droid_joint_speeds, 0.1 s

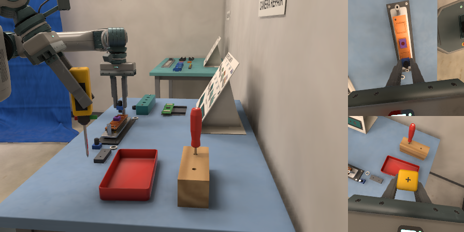R joints 109 85 -85 117 -93 82 -151, 552 -502 232, 52 4 -85, 8 -100 0, 42. L joints 92 12 -86 93 92 -94 -20, 585 -33 91, 0 0 -100, -98 19 0, 25. Torso joints 573. Camera 695 -1205 402, 8 95 -30, 100 -9 0

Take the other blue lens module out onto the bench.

[0.00, 0.00, 0.00, 0.00, 0.00, 0.00, 0.00, 0.75, -0.09, 0.42, -0.01, 0.32, -0.06, 0.02, -0.11, 1.00, 0.000]
